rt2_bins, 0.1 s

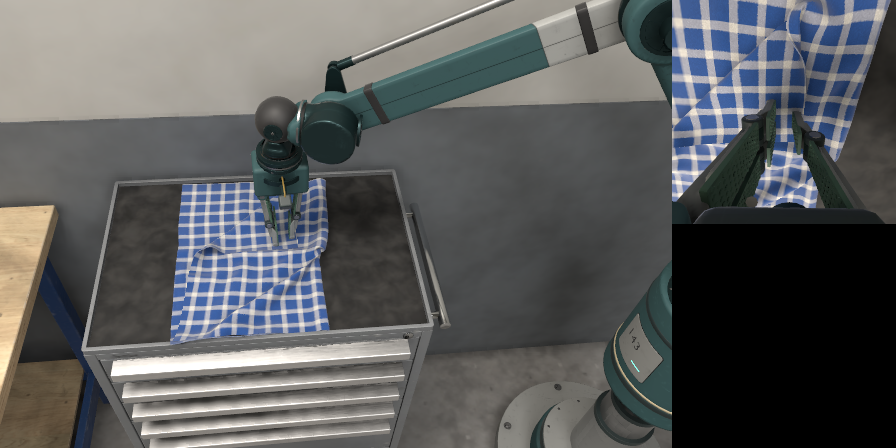R 950 -247 29, 0 0 -100, -100 -5 0, 24. Camera 963 621 1014, -10 -66 -74, -99 11 4

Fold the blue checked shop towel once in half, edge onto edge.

0 127 128 129 128 128 129 177
